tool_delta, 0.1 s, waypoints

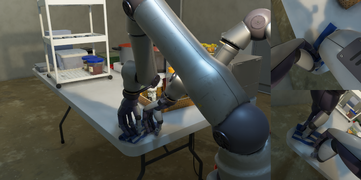R 58 463 846, -1 100 -7, -70 4 71, 20, tips 16 33 137, 24 69 138, 5 69 138, -13 70 134. L -10 455 826, 25 90 -37, 56 -44 -70, 17, tips 17 -35 137, 24 -68 138, 5 -68 138, -13 -68 134. Camera 481, -1 32 95, 100 3 0

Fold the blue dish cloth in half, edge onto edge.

R500499505500501500503t500500500i500500500m500508503r500499500 L500502498500500500499t500501500i500499500m500499500r500500500
